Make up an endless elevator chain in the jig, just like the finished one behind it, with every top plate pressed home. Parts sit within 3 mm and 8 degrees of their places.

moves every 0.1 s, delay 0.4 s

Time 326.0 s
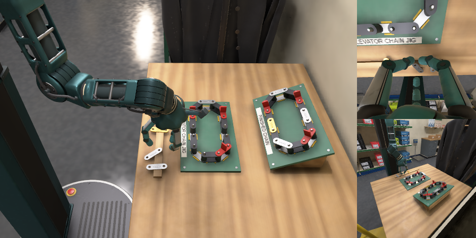C544 R494670404500600500447500415040t500486652i512507652m451529652e425621415

Rt500497500i502501500m497502500
Rt500497500i502501501
Rm498501500
Ri501501500m498501500
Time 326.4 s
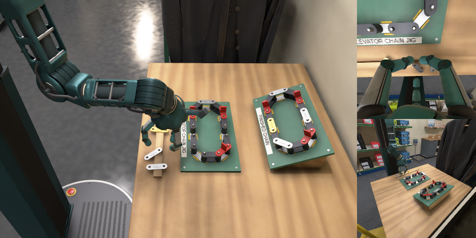C544 R494670404500600500447500415048t500483652i514508652m445532652e425621415

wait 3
R499500498
R498501494500499500500
R496501489500497500500
R494502484500496500500
R493503480500495500500
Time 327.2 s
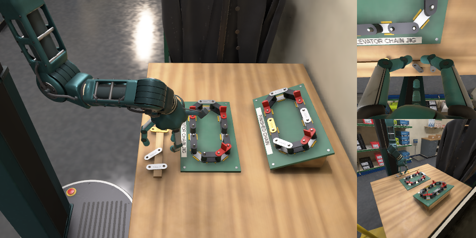C544 R494670404500600500447500415054t500480652i517510652m442533653e425621415

R494504479500494501500
R495504482500495501500
R497505486500497500500
R498506493
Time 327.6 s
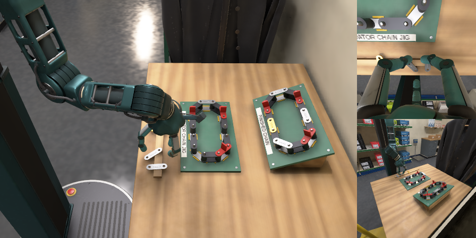C544 R492670399501600500451500413054t500480652i517510652m442533653e425621414

R500507498
R500506500
R500505500
hold
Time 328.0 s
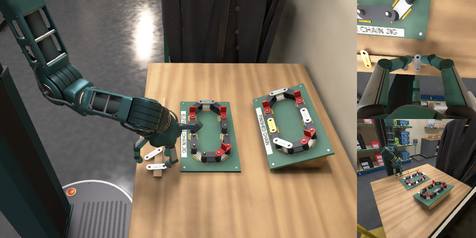C544 R490672392500600500456501410054t500480652i517510652m442533653e426621411

hold
hold
hold
hold
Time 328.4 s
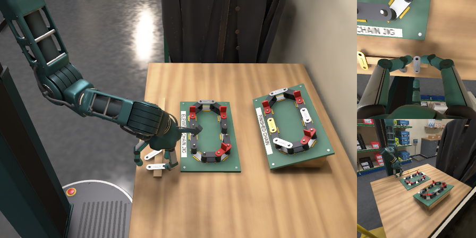C544 R490675392500600500456500410054t500480652i517510652m442533653e427621411

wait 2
R500501500
R501503499
R501505499
R501506500
R501507501
R500507501
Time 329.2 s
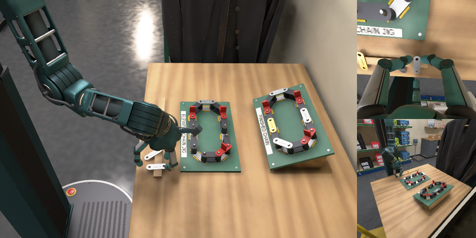C544 R490675392500600500457500410054t500480652i517510652m442533653e426621411

R500505500
R500503500
hold
R500501500
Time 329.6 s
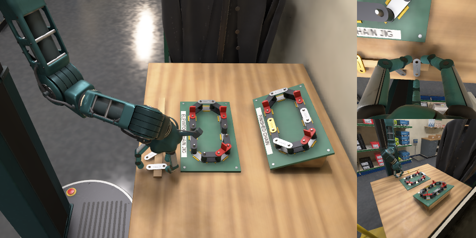C544 R491678392500600500456500410054t500480652i517510652m442533653e427621411

hold
hold
hold
hold
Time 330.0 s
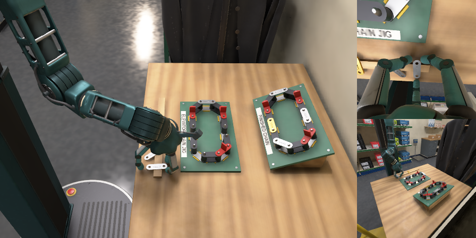C544 R491679392500600500457500410054t500480652i517510652m442533653e427621411

hold
Rt500502500i498499500m504497500
hold
Rt500502500m504497500
Rt500502500i498499500m504498500
Rt500502500m504498500
Rt500503500i498499500
Rt500503500
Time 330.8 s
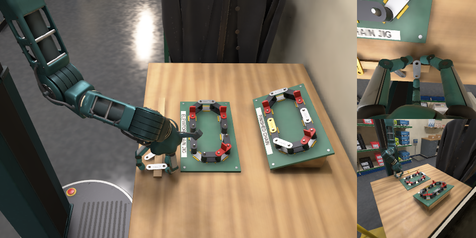C544 R491679392500600500456500410049t500482652i515509652m446531653e427621411

Ri498499500m503498500
Rt500504499m504498500
Ri498499500
Rt500504499m504498500
hold
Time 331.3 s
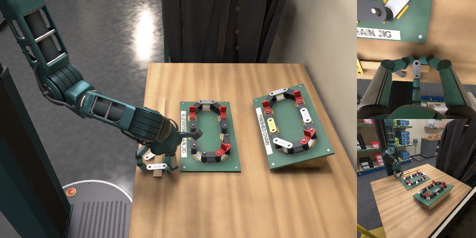C544 R491679392500600500456500410044t500485653i514508653m448530652e427621411

Ri497498499
R500499500
R499499500
R500498500
R500497500
R501495500
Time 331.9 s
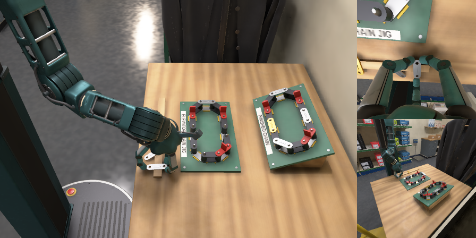C544 R491679392500600500456500410043t500486653i514508653m449529652e427621411

R500495500
R500494500
R500494500
R500495500
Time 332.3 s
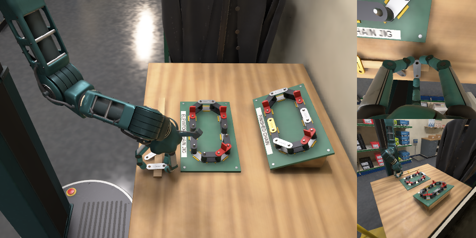C544 R491678392500600500456500410043t500486653i514508654m449529652e427621411

hold
hold
hold
hold
